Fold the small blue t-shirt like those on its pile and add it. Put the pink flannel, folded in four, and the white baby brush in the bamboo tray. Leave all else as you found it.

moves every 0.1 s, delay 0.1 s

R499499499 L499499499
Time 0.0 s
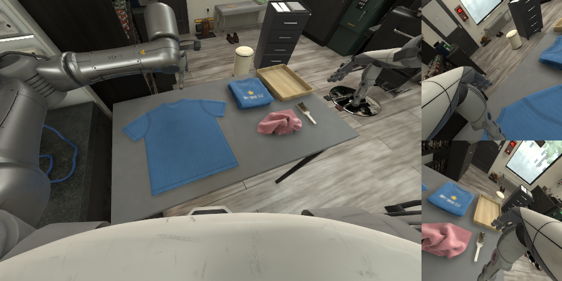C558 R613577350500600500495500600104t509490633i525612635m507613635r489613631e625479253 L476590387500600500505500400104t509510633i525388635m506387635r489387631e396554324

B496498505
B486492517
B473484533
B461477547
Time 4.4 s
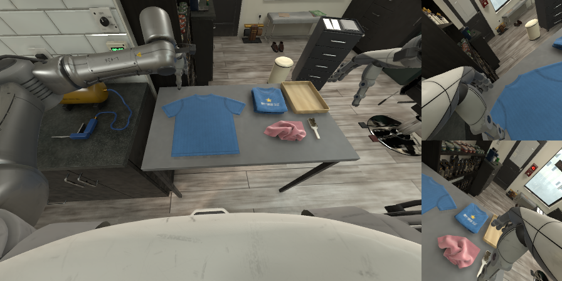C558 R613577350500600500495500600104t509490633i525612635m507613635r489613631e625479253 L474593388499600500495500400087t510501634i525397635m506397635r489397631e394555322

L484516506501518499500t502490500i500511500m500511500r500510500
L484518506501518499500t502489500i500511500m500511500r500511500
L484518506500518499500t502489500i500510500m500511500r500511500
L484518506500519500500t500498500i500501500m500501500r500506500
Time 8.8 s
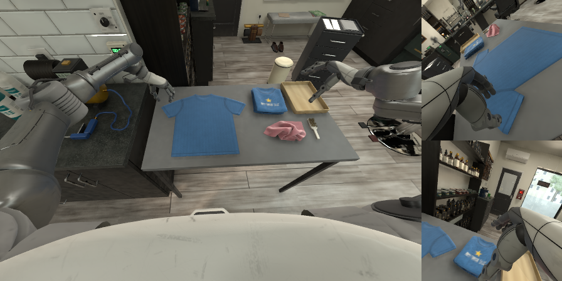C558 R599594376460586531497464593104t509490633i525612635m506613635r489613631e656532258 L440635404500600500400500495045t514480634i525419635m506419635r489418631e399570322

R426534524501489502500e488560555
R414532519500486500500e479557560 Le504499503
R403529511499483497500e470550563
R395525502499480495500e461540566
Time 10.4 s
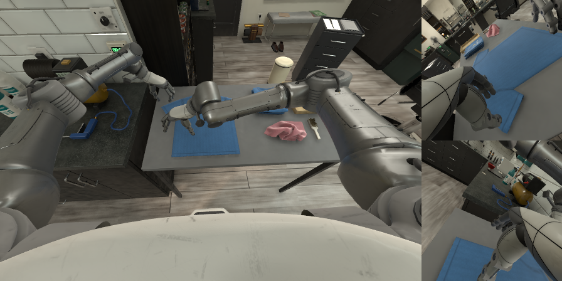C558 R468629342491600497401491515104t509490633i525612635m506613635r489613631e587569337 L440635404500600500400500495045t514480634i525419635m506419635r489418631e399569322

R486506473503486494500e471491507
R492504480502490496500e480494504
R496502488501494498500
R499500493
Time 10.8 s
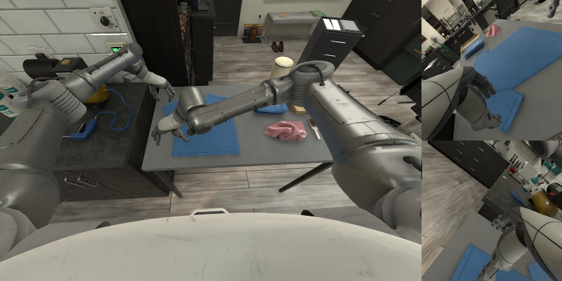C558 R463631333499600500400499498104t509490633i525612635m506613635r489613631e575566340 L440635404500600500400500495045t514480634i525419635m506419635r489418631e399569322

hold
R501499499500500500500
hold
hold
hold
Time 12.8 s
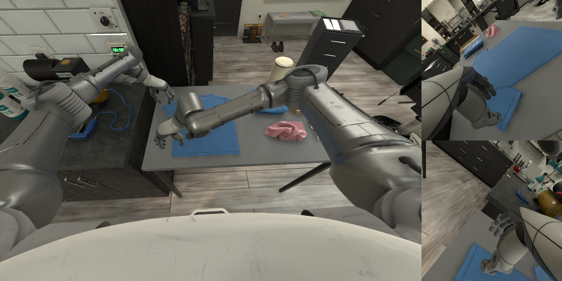C558 R462636332501600500400501495063t512512634i525593635m506589635r489590631e573568340 L439639404502600499400502496037t514476634i525423636m506422636r489421631e401571322

R500506499t502509500i500489500m500495500r500495500 L500505498501500499500
R500506499t500502500i500490500m500495500r500495500 L500504498
R500507499t500502500i500495500r500496500 L500504499
R501507499t500502500i500497500m500497500 L500504499500500499500
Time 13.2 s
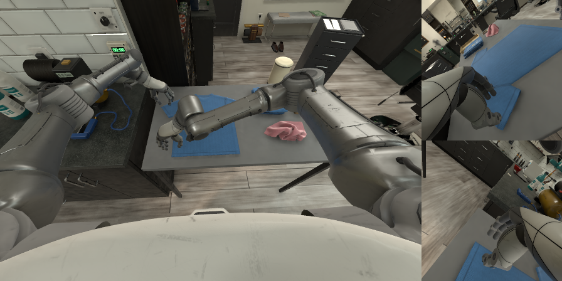C558 R461639332501600500400501495041t514523634i525579635m506580635r489580631e572571339 L439641404503600500400503496038t514476634i525422636m506422635r489421631e402573322

R501507499500500499500t500508499i500496499m500498499 L500505499
R501506499t500499500i500499500m500499500 L499505498
R500506499t499500500 L499504498
R500507499 L500504498500500499500
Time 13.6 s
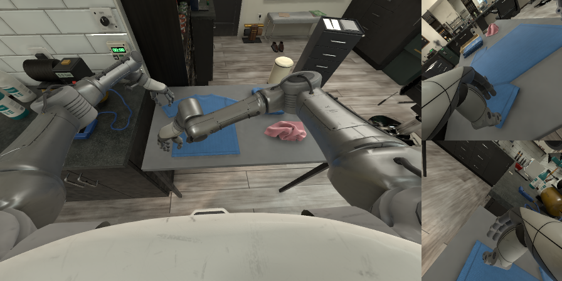C558 R461642332502600500400502495033t515527633i525575635m506576635r489577631e571573339 L438644405505600500400505496038t514476634i525422636m506422635r489421631e404574323

R500507499 L501504499
R501506500 L500504499
R501506499 L499504499501499499500
R500507499 L500504498
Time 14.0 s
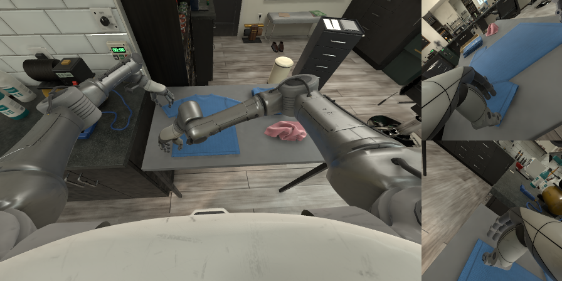C558 R461646332502600500400502495035t514525634i525576635m506576635r489577631e571575338 L438646405506600500400506496038t514476634i525422636m506422635r489421631e406575323

R500506499 L500504498
R501505500501500499500 L500503498
R501504499 L501502498500501500500
R501502499 L501501498
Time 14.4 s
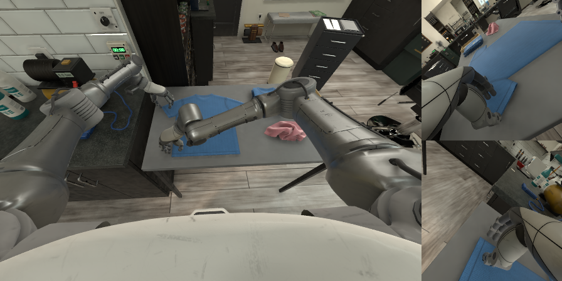C558 R461649332503600500400503495035t514525634i525576635m506576635r489577631e570577338 L437649405507600500400507495038t514476634i525422636m506422635r489421631e406577323

R501501499 L501499498500500500500
hold
hold
hold
hold
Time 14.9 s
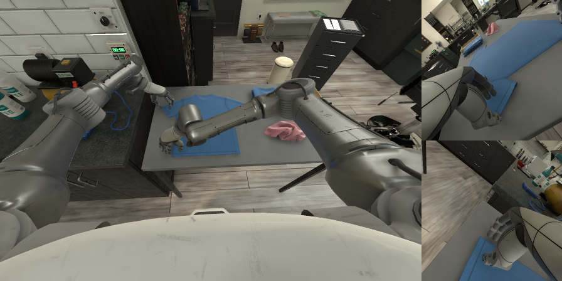C558 R461649332503600500400503495035t514525634i525576635m506576635r489577631e570577337 L437649405507600500400507495038t514476634i525422636m506422635r489421631e408577324

hold
L502497496
L503497495
hold
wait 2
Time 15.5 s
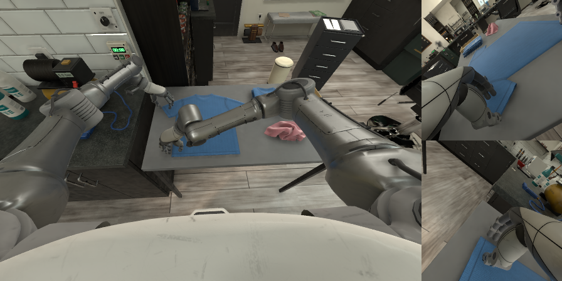C558 R461649332503600500400503495035t514525634i525576635m506576635r489577631e570577337 L438649405507600500400507495038t514476634i525422636m506422635r489421631e406577323

R501501499 L502500498
R500503499 L502502499
R500504498 L501504499
R500504499 L501503499
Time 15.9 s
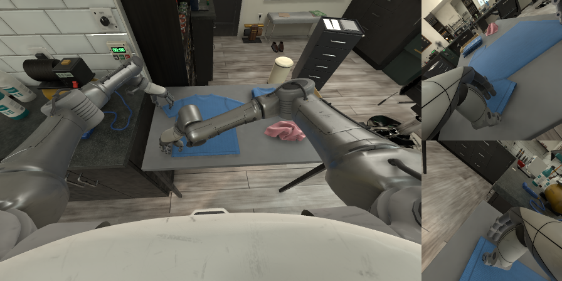C558 R461650332503600500400503495035t514525634i525576635m506576635r489577631e570578337 L438650405507600500400507495038t514476634i525422636m506422635r489421631e407577323

L501501498
hold
hold
R501500498 L501500497
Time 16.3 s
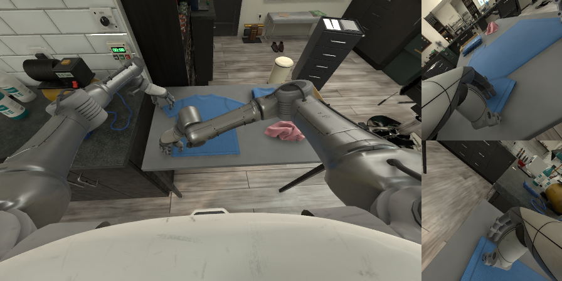C558 R461651332503600500400503495035t514525634i525576635m506576635r489577631e569579337 L438651405507600500400507495038t514476634i525422636m506422635r489421631e409578324

R501502499 L502501498
hold
hold
hold
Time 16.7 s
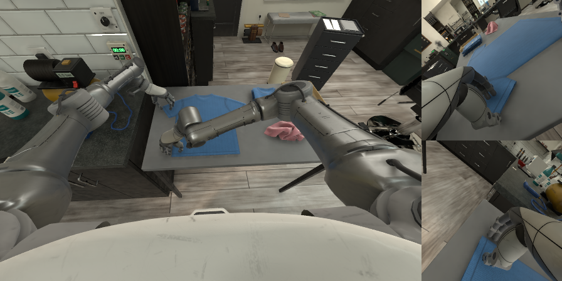C558 R460652332503600500400503495035t514525634i525576635m506576635r489577631e569579337 L438651405507600500400507495039t514477634i525422636m506422635r489421631e410578325

R502501499t500502500i500497500m500497500r500496500 L502501497t501496500i500504500m500503500r500504500
R503501499t501504500i500496500m500495500r500495500 L503501497t501494500i500505500m500505500r500505500
R504501499m500495500r500495500 L503501498i500506500m500505500r500505500
R504501500t501504500i500495500m500495500r500495500 L504502498t501494500i500506500m500505500r500505500
R504501500i500495500m500495500r500495500 L505502498t501494500i500506500m500505500r500505500
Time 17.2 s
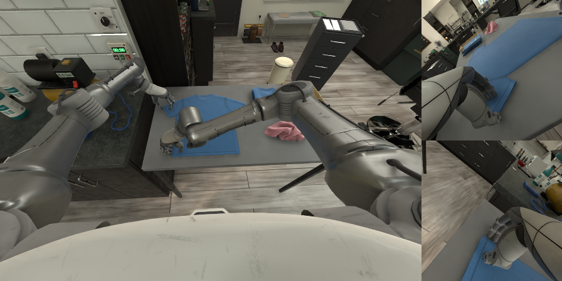C558 R461652332503600500400503495030t515527634i525574635m506572635r489573631e570579337 L438651405506600500400506495033t514475634i525426636m506425635r489425631e410578325

R503501500500500500500t500503500i500495500m500495500r500495500 L505502497i500506500m500505500r500505500
R503501499t500503500i500495500m500495500r500495500 L505502497t501493500i500506500m500505500r500505500
R504501499t501504500i500495500m500495500r500495500 L505502497t501492500i500506500m500505500r500505500
R504501499i500494500m500495500r500495500 L505502497i500506500m500505500r500505500
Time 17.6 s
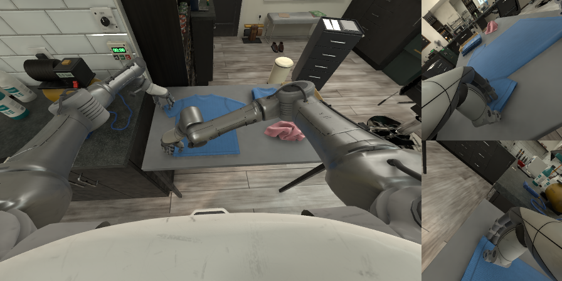C558 R462652332502600500400502495021t515531634i525569636m506566635r489566631e571579337 L439651406506600500400506495023t515473635i525435636m506432635r489432631e410578325

R504502500t501504501i500494500m500495500r500495500 L505502497t502490499i500506500m500505500r500505500
R504502500i500494500m500495500r500495500 Lt502490499i500506500m500505500r500505500
R504502499t501505500i500493499m500495500r500495500 L504502498t502491499i500507499m500505500r500505500
R504502499t501506500i500493500m500495500r500494500 L505502498t501493500i500507499m500505500r500505500
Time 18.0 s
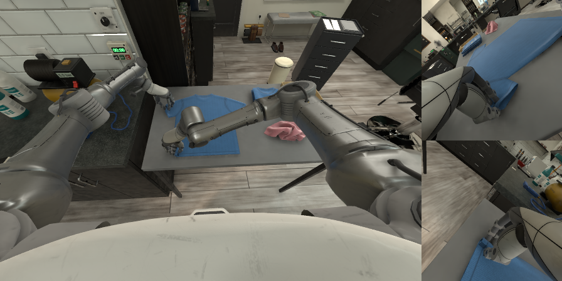C558 R463652333502600500400502495010t516535635i525562636m506559636r489560632e572579337 L440651406506600500400506495009t516465635i525442636m506438636r489439631e410578325

R504502499t501506500i500494500m500494500r500494500 Lt501494500m500506500r500505500
Rt501506500i500494499m500494499r500495500 Lt501493500m500505500r500505500
Rt501507499i499494498m500495499 Lt502491499m500506499r500505500
Rt501510497i498494498m500496498 Lt502490499
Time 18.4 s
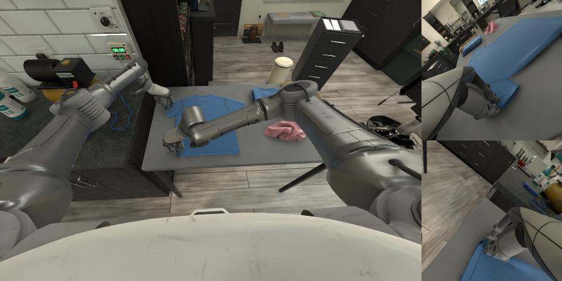C558 R464652333503600500400503495000t517539635i526556636m506555636r489553632e572579337 L441651406506600500400506495000t516461636i525447635m506445636r489445632e410578325

Rt503524491i496487495m499492496 Lt502487497i499504499
Rt505537482i494480490m499488493 Lt503473490i496513495m499506497
Rt505540480i494478489m499487493 Lt505461481i494521490m499511494
Rt505540480 Lt506456477i493523488m499513493
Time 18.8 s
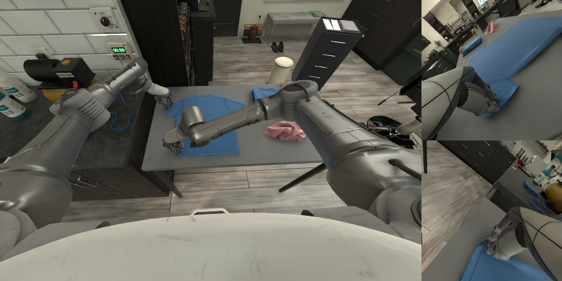C558 R464652333503600500400503495000t517540635i525553635m507554636r489551632e572579337 L441651406506600500400506495000t517459636i525446636m506447636r489448632e410578325

Rt505540480m498487493 Lt506457477
Rt505540479m498486492 Lt506458478m499509495
Rt505539480 L502501498t506459478
Rt505539480m502489494 Lt505459478
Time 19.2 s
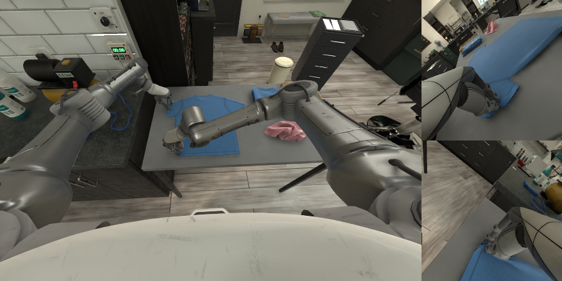C558 R464652333503600500400503495000t517542635i526553635m503551635r489551631e572579337 L441652406507600500400507495000t517455635i526445636m506452634r489448632e410578325

Rt505539480 Lt505460478i492524488
Rt505539480i492478489m500488493 Lt505460478
Rt505539480 Lt505460478
Rt505539480 Lt505460478
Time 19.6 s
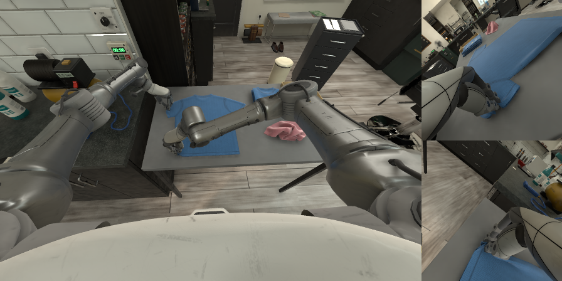C558 R464652333503600500400503495000t517542635i526553635m506552636r489551632e572579337 L441652406507600500400507495000t518455635i526445636m507451634r489448632e410578325

Rt505539480 Lt505460478
Rt505539480 Lt505460478
Rt505539480 Lt505460478
Rt505539480 Lt505460478
Rt505539480 Lt505460478
Rt505539480 Lt505460478
Rt505539480 Lt505460478
Rt505539480 Lt505460478
Rt505539480 Lt505460478
Rt505539480 Lt505460478
Rt505539480 Lt505460478
R501500499t505539480 L502497497t505460478
R501498499500500501500t505539480 L502492497t505460478
R502495499500500502500t505539480 L503485498500500501500t505460479e496491501
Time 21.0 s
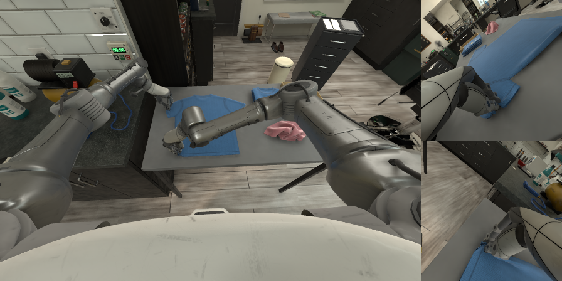C558 R464652332503600500400503495000t517542635i526553635m504551635r489551632e572579337 L441651406507600500400507495000t518455635i526445636m507451634r489448632e410578325

R503492499500500503500t505539480 L505479498500500502500t505460479
R504489499500500503500t505539480 L509474498500500503500t505460479
R506488499500500503500t505539480 L513472498500500503500t505460479
R507488499500500504500t505539480 L516473499500500503500t505460479
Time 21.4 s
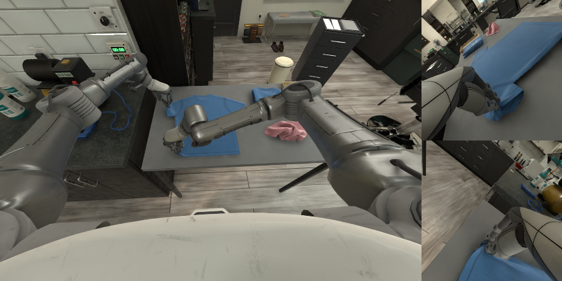C558 R464649332500600500400500495000t517542635i526553635m504551635r489551632e575578336 L443644405504600500400504495000t518455635i527445636m507451634r489448632e405574323

R508490499500500504500t505539480 L519476499500500503500t505460479
R509491499500500504500t505539480 L522478499500500503500t505460479
R510492499499500504500t505539480 L524480499500500503500t505460479
R512492499499500504500t505539480 L526482500500500503500t505460479e514487510
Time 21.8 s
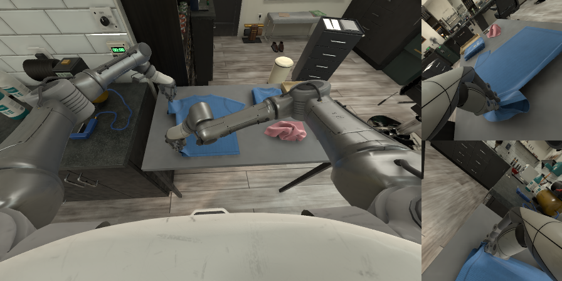C558 R467645332495600500400495495000t517542635i526553635m504551635r489551632e581578336 L449635405500600500400500495000t518455635i527445636m507451634r489448632e404569324

R512493499500500503500t505539480 L528485500500500503500t505460479
R512494500500500503500t505539480 L529487500500500503500t505460479
R512495500500500503500t505539480 L530490499500500503500t505460479
R512496500500500503500t505539480 L528492500t505460479
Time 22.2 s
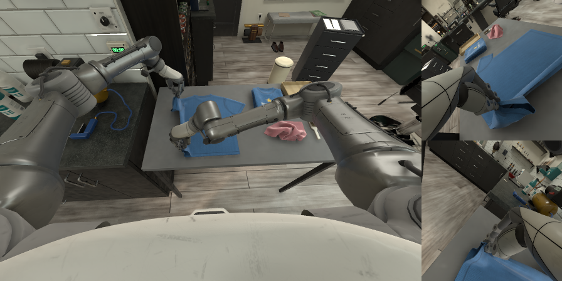C558 R471642332489599500401489495000t517542635i526553635m504551635r489551632e588577334 L461628406495600500400495496000t518454635i527444636m507451634r489448632e408565327

R511497499500500503500t505539480 L526495499500500502500t505461479
R509499499t505539480 L520496499500500502500t505461479
R507499499499500502500t505539480 L516497499t505461479
Rt505539480 L509498499t505461479
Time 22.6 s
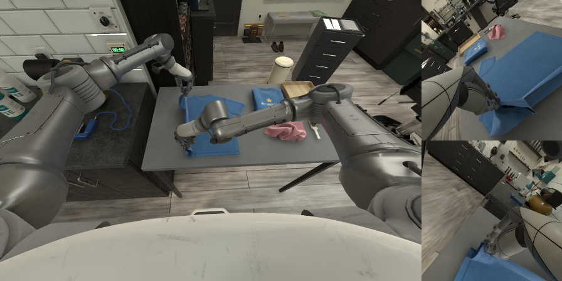C558 R475641333485599500401485495000t517542635i526553635m504551635r489551632e594577332 L470626406492600499400492495000t518454635i527444636m507451634r489448632e414563330

Rt505539480 L503499499t505461479
Rt505539480 Lt505461479
Rt505539480 Lt505461479
Rt505539480 L500499498500500501500t505461479
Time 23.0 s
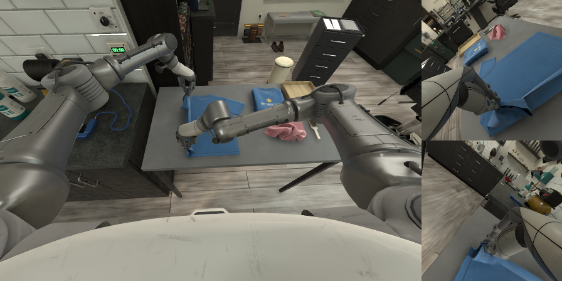C558 R476641333484599499401484495000t517542635i526553635m504551635r489551632e595577332 L474626407491600499400491495000t518454635i527444636m507451634r489448632e416563330

Rt505539480 Lt505461479
Rt505539480 Lt505461479
Rt505539480 Lt505461479
Rt505539480 Lt505461479
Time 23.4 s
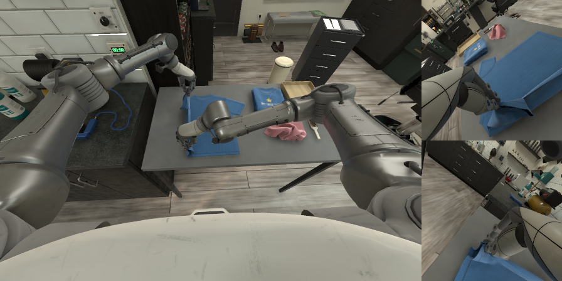C558 R476641333484599499401484495000t517542635i526553635m504551635r489551632e595577332 L473626407491600499401491496000t518454635i527444636m507451634r489448632e416563330

Rt505539480 Lt505461479
Rt505539480 Lt505461479
Rt505539480 Lt505461479
Rt505539480 Lt505461479
Rt505539480 Lt505461479
Rt505539480 L501499498t505461479
R502500499501500501500t505539480 L505499499t505461479
R504500499t505539480 L510499499500500501500t505461479
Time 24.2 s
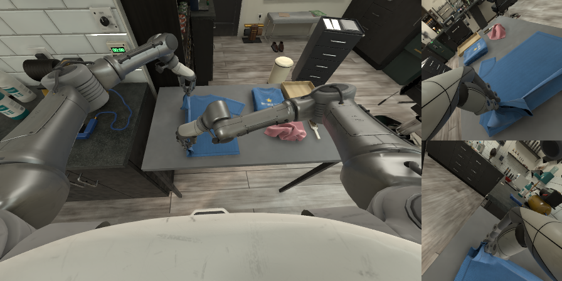C558 R476641333484599499401484495000t517542635i526553635m504551635r489551632e595577332 L474626406491600499401491496000t518454635i527444636m507451634r489448632e416563330

R507500499500500502500t505539480 L517500499500500502500t505461479
R509500499499500503500t505539480 L521501499500500502500t505461479
R510501499500500503500t505539480 L525502500500500502500t505461479e526498506
R510501499500500503500t505539480 L526503500501500503500t505461479e528499507
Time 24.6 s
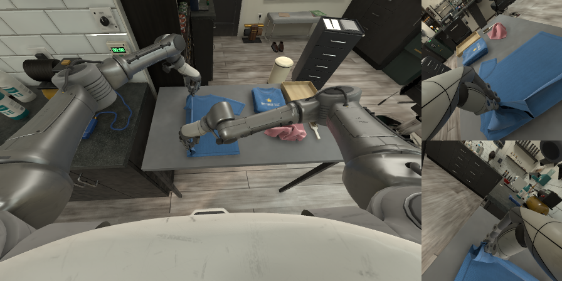C558 R479641333481598499402481495000t517542635i526553635m504551635r489551632e598578330 L481626407488599499401488496000t518454635i527444636m507451634r489448632e421563332

R510502499500500503500t505539480 L526506499501500503500t505461479e529500507
R510504499500500504500t505539480 L526509499500500503500t505461479
R509505499500500504500t505539480 L524510500500499503500t505461479
R508505499499500503500t505539480 L523513499501500503500t505461479
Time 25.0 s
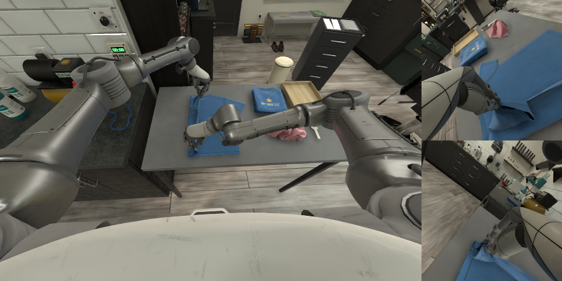C558 R483642333476597499403476495000t517542635i526553635m504551635r489551632e603579327 L492630407484599498401484496000t518454635i527444636m507451634r489448632e431563334

R507506499499500503500t505539480 L521515499501500503500t505461479
R506507499500500504500t505539480 L520517499500500503500t505461479
R505507499500500504500t505539480 L518519499500500503500t505461479
R504507499500500503500t505539480 L515521499501500503500t505461479
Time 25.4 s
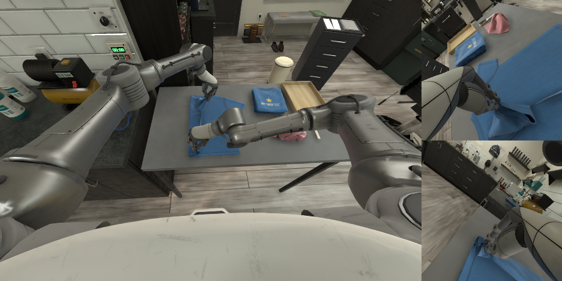C558 R486645333471596499404471495000t517542635i526553635m504551635r489551632e607581324 L499636408480598498402480496000t518454635i527444636m507451634r489448632e444565335

R502507499500500503500t505539480 L510521498501500503500t505461479
R501507499500500503500t505539480 L506518499501500503500t505461479
R500505499t505539480 L503512500502500502500t505461479e552503491
R500503498500500501500t505539480 L501509496501500502500t505461479e550501488
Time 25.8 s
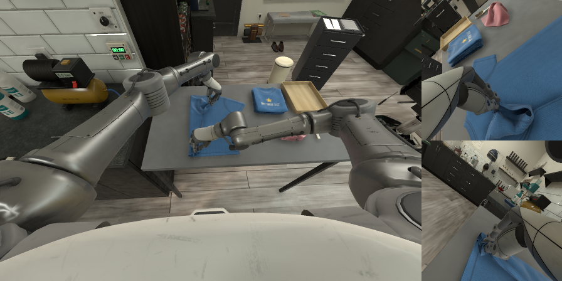C558 R487648333467594498406467495000t517542635i526553635m504551635r489551632e609583322 L505646409476597498403476496000t518454635i527444636m507451634r489448632e460569333

Rt505539480 L499507491t505461479
Rt505539480 Lt505461479
Rt505539480 Lt505461479
R498500499t505539480 L497498496500500501500t505461479
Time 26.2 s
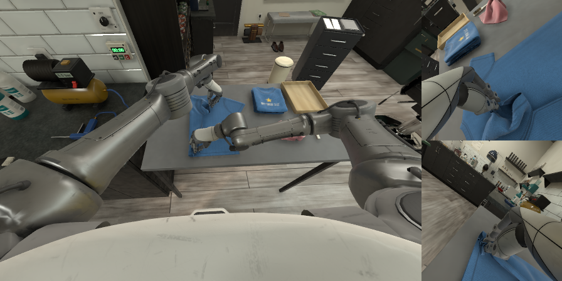C558 R486649333466594498406466495000t517542635i526553635m504551635r489551632e609584322 L504648408475597499403475495000t518454635i527444636m507451634r489448632e476568329

Rt505539480 Lt505461479
Rt505539480 Lt505461479
Rt505539480 Lt505461479
Rt505539480 Lt505461479
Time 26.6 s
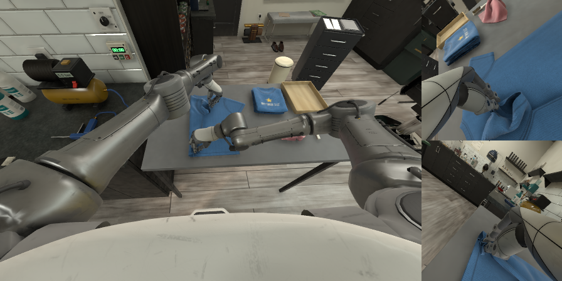C558 R487649333466594498406466495000t517542635i526553635m504551635r489551632e609584322 L505648408474597499404474496000t518454635i527444636m507451634r489448632e475569329

Rt505539480 L497497496t505461479
Rt505539480 L496497497t505461479e485504503
R498499498t505539480 Lt505461479
Rt505539480 Lt505461479
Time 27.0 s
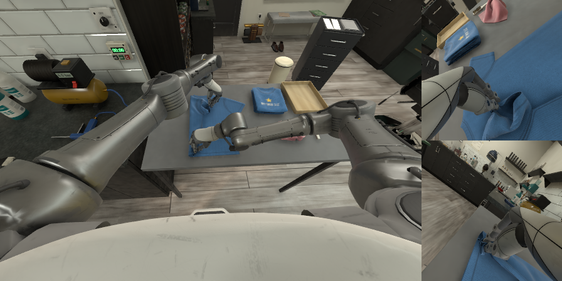C558 R487649333466594498406466495000t517542635i526553635m504551635r489551632e609584322 L504648409474596499404474495000t518454635i527444636m507451634r489448632e473569330

Rt505539480 Lt505461479
Rt505539480 Lt505461479
Rt505539480 L499498495500500499500t505462479
R500499499500500498500t503527488i496489495m502497497r500505500 L499497496500500498500t503475488i495514494m499501498r500494501e485505502
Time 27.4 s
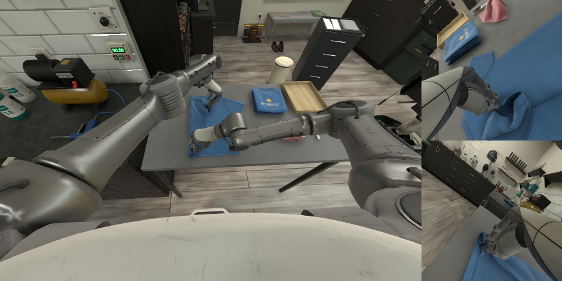C558 R486649333466594498406466495000t517542635i526553635m504551635r489551632e609584322 L504648409474597499404474496000t518454635i527444636m507451634r489448632e471569330

R501499499500500496500t499502497i499507500m502512501r500516501 L499497496500500497500t498502498i498496499m500486501r500485501e474508503
R501499499500500495500t497484500i500520500m501521500r500520500 L499498495500500496500t497518499i499483500m501476501r500482500e477507502
R501499498501500495500t497480500i498521499m501519500r500520500 L500498495501500495500t496522501i499481500m500479502r500480500e486507502
R501499498501500495500t497481500i499518499m501515499r500512499 L502498495501500495500t496522500i499483498m499485500r500488499e493505501
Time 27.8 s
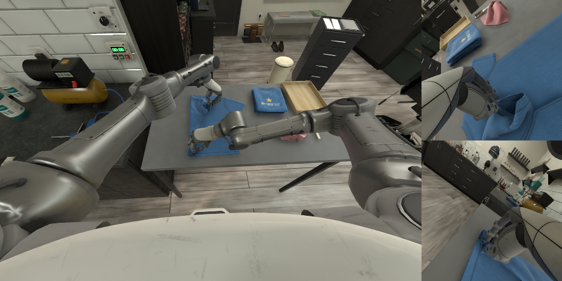C558 R488649333471596498404471495015t516535634i526566636m506567635r489568632e609582323 L505648409478598499403478496012t517462634i526434636m507434635r489432632e463572331

R502499498500500495500t499493500i499507500m501507500 L501498496500500496500t499509500i499494499m499493500e496502499
R502499499500500496500t500499500i500501500m500503500e495490507 L501498496500500496500e497501499
R502499500500500495500 L501498496500500495500t500499500
R501498499500500495500t500501500i500499500 L500498496500500495500
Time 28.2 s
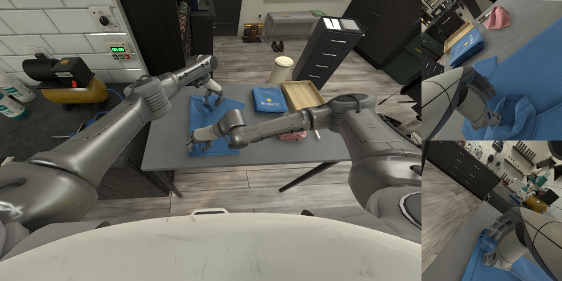C558 R489649333477597499403477495037t514524634i525577635m507577635r489577631e607580325 L506647409484599499401484496036t514476634i525423635m506424635r489423631e459573332

R501499498501500495500t500501500 L500498496501500496500
R501499498501500495500 L501497497501500496500
R501499499500500495500 L501498497500500496500
R501499499500500495500 L502499496500500495500
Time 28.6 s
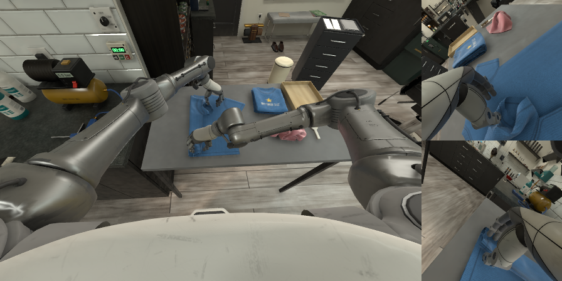C558 R490649333484599499401484495036t514525634i525576635m506577635r489577631e606578326 L507647409490600500401490496036t514475634i525423635m506423635r489423631e456575332

R503499499500500495500 L502498496500499495500
R506499499500500496500 L503498496500500496500
R510498500501500497500 L507498495501500496500
R514498499501500498500 L511497495501500495500
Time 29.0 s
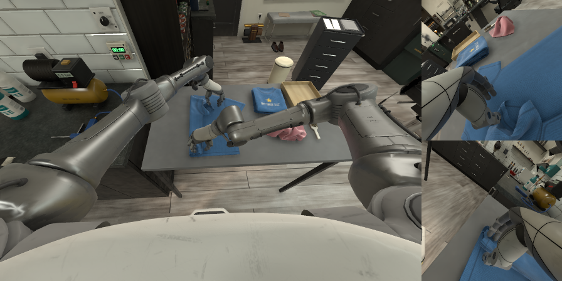C558 R493649333491600499401491495036t514525634i525576635m506577635r489577631e605574328 L510648409497600499400497496036t514475634i525423635m506423635r489423631e456575332

R516498499500500497500 L511497495500500494500
R515497500500500497500 L511496494500500493500
R513496499500500497500 L509496494501500494500
R512494500 L506495494501500496500
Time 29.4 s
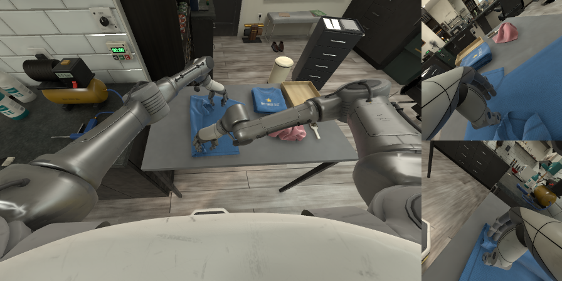C558 R498648334493600500400493495036t514525634i525576635m506577635r489577631e608571327 L514647408504600500400504495036t514475634i525423635m506423635r489423631e456577331

R511492500500500498500 L505493493
R510489500500500498500 L505489492500500498500
R510487501500500498500 L504486492
R509484502500500498500 L503483491
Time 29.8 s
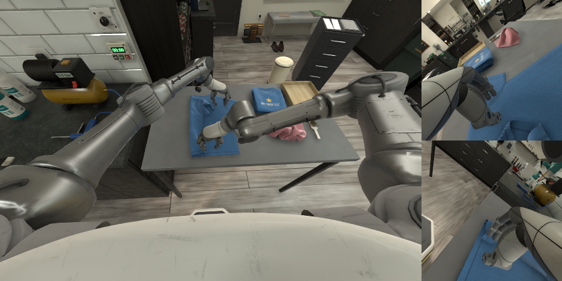C558 R504644334496600500400496496036t514525634i525576635m506577635r489577631e612565326 L518644406508600500400508496036t514475634i525423635m506423635r489423631e451579331

R508482501 L503481490500500499500
R506480501500500498500 L503479490500500498500
R505480501 L502478491
R503480501 L501479492
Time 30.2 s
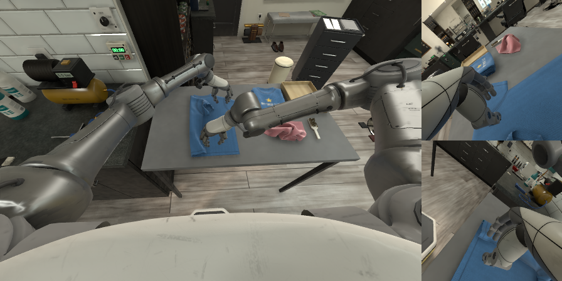C558 R508637335499600500400499496036t514525634i525576635m506577635r489577631e615557326 L520636403510600501401510496036t514475634i525423635m506423635r489423631e444579331

R503483501500500499500 L500481493500500499500
R501490500 L500488495
hold
hold
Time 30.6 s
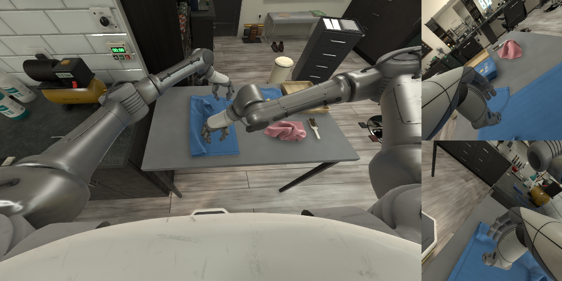C558 R509631336499600500400499496036t514525634i525576635m506577635r489577631e616551326 L520630401510599501401510495036t514475634i525423635m506423635r489423631e439577332

hold
L499499498
hold
L499500499
L499500499
hold
